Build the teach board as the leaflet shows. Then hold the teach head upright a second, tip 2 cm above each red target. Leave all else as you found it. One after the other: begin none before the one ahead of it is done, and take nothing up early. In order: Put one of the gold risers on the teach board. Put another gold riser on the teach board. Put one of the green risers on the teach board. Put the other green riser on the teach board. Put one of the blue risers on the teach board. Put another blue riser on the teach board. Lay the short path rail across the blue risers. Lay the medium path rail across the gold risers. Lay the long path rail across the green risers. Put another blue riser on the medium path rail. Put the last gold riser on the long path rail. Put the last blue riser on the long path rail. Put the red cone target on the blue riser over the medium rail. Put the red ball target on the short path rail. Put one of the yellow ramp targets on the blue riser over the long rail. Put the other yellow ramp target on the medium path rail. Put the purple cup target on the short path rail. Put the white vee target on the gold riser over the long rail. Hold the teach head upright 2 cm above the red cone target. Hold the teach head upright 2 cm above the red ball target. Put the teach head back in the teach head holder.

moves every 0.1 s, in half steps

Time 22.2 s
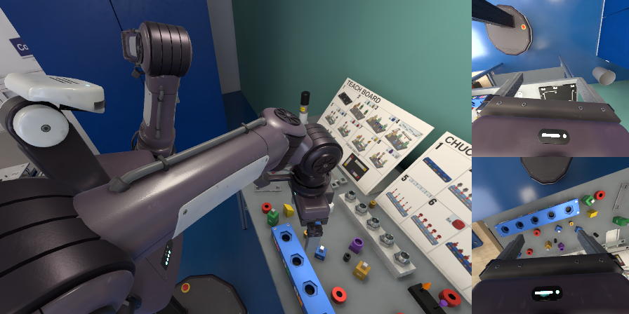C541 R523621319500600500498500600110e463536262 L428608442500600500497500600110e459536367

R498498497 L498498497
B500502498
B499507494
B498515487
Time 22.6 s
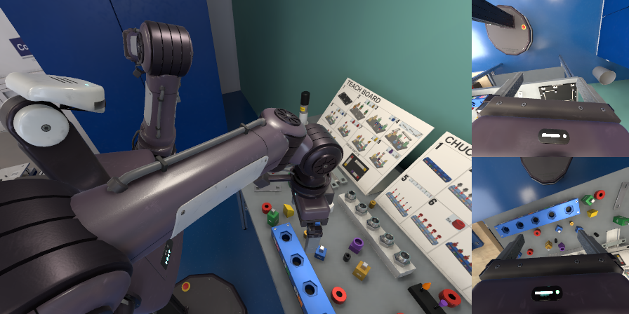C541 R523621319500600500499500600110e463536263 L430607443500600500498500600110e459536368

B498523480
B498530474
B497536469
B497541465
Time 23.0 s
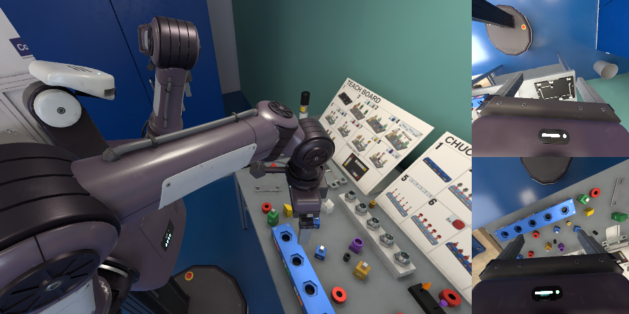C541 R522621324500600500507500600110e457536272 L439608456500600500507500600110e462536377

B497546460
B496551456
B496554453
B497556450
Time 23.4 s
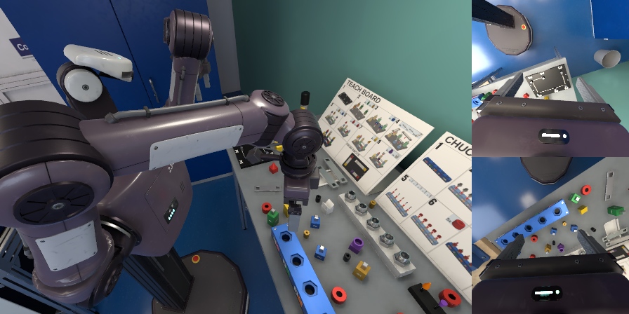C541 R520621332500600500521500598110e450536288 L457608474500600500521500598110e468536392

R498500501 B497558449
B496559449
B496559449
B496558449
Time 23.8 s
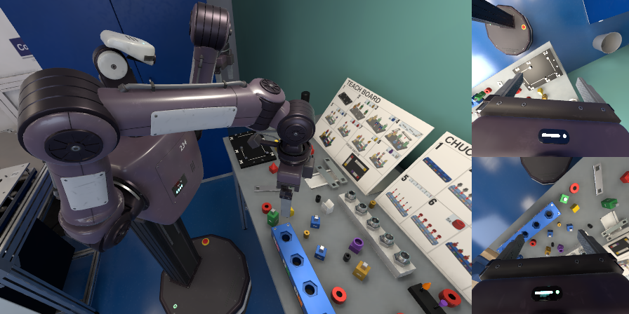C541 R520621341500600500536500593110e444536309 L480608491500600500536500593110e478536408

B496556451
B497553454
B497549457
B497544462
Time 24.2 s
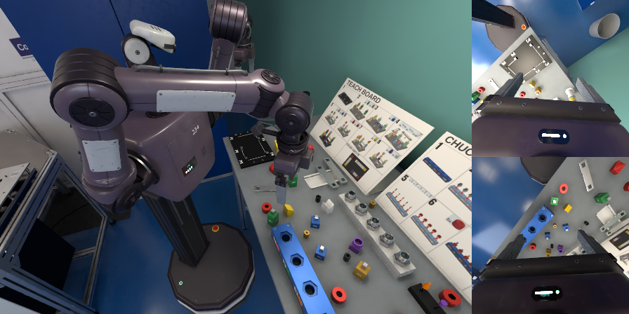C541 R521621348500600500549500587110e441536328 L503608503500600500549500587110e489536421

B497538467
B497532471
B497526477
B498519483
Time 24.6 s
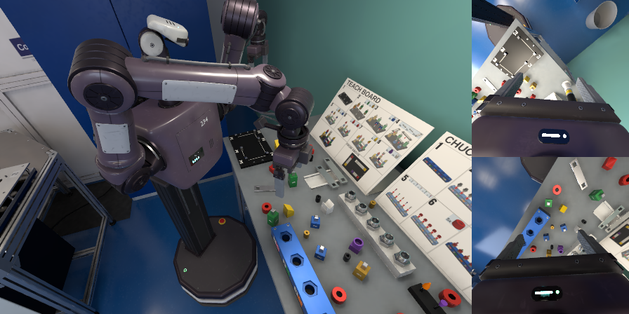C541 R522621353500600500556500583110e440536340 L516608508500600500556500583110e497536428

B499512490
hold
hold
hold
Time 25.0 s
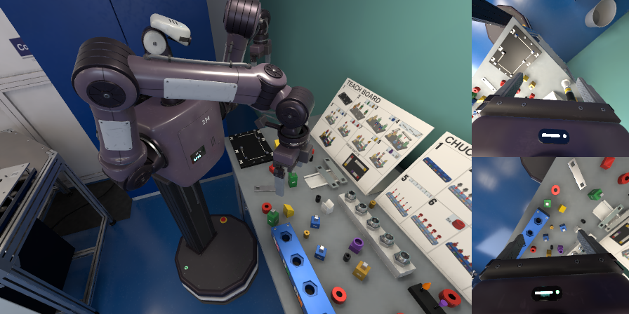C541 R522621353500600500557500582110e441536343 L518608508500600500557500582110e499536430

hold
hold
hold
L498500501
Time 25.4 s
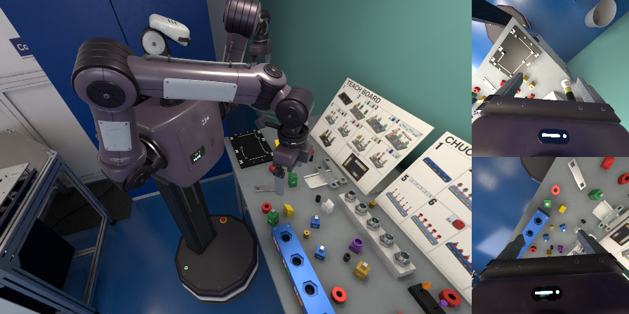C541 R523621354500600500557500582110e441536343 L518608509500600500557500582110e499536430

hold
hold
hold
L511504502499498498496
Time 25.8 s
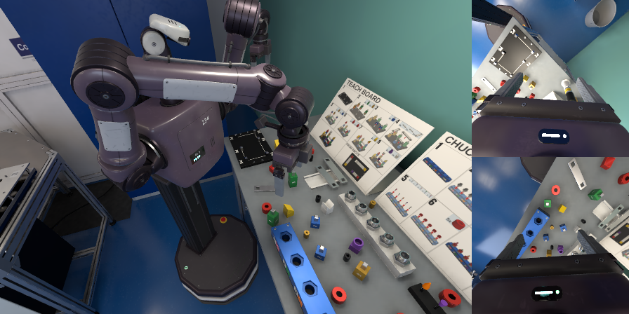C541 R522621353500600500557500582110e441536343 L518608509500600500556500583110e499536430

L529510506499496498484
L550516510498492497500
L570522513498490494473
L580526513497488492500
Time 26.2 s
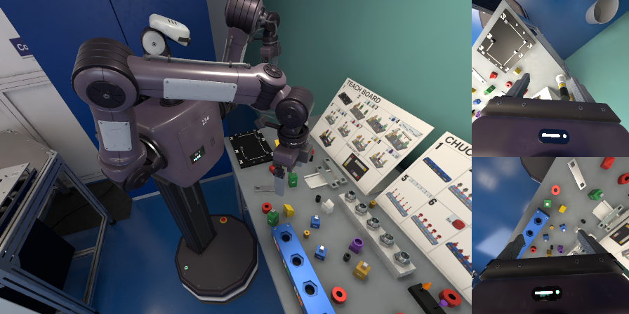C541 R522621353500600500557500582110e441536343 L532612511503600498551500586083e500534436

L580526513497488492489
L578524514497488492500
L580522513497488492489
L581522514498490494500
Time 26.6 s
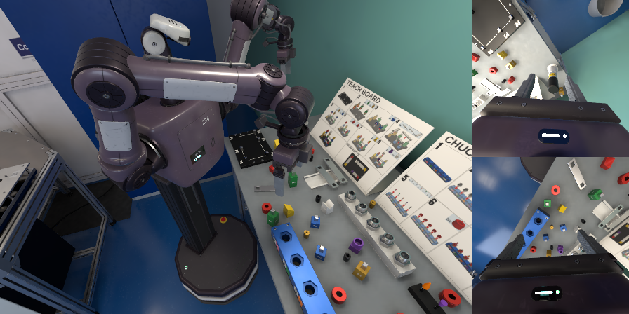C541 R522621353500600500557500582110e441536343 L548617514507600496544501590061e504534448

L581524514500490493488
L581526511498488491500
L583524507497488492500
L584522505498492494500
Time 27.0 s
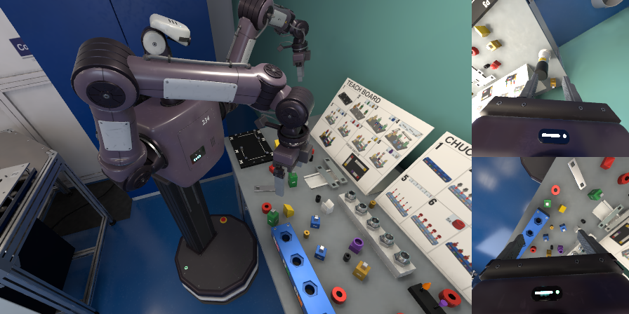C541 R522621353500600500557500582110e441536343 L569624517512599495536501593049e510537458

L583520500
L584516495
L581514491502500499503
L580516490
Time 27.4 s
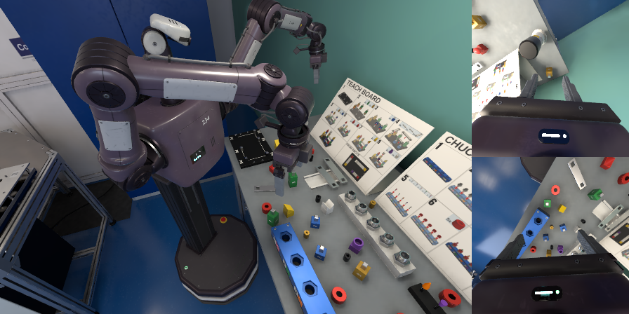C541 R522621353500600500557500582110e441536343 L588628515512599495535500594049e517542466

L578520491
L564530492
L546538491500500497503
L530542490502500499496
